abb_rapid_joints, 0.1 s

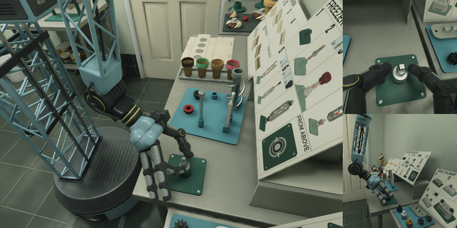R joints 35 67 -4 122 -18 -59 88, 604 -345 71, 71 -24 -66, -30 -95 3, 30, tips 0 -27 176, 30 125 157, 0 25 178, -30 125 157. Torso joints 742. Camera 655 -671 588, -15 69 -71, 99 13 -8
MoveAbsJ [35.0,67.3,-3.7,122.2,-18.2,-58.7,88.1], vmax, fine, tool0;
g_MoveTo 29.6;
Set_thumb [0.0,-27.4,175.6];
Set_index [30.3,124.6,157.1];
Set_middle [0.0,25.5,177.8];
Set_ring [-30.3,124.7,157.1];
Set_torso [741.9];

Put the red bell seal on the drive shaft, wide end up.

MoveAbsJ [34.8,63.0,-3.3,125.3,-17.6,-57.5,88.2], vmax, fine, tool0;
g_MoveTo 29.5;
Set_thumb [0.0,-27.2,175.5];
Set_index [30.3,124.2,157.7];
Set_middle [0.0,25.1,177.8];
Set_ring [-30.3,124.2,157.7];
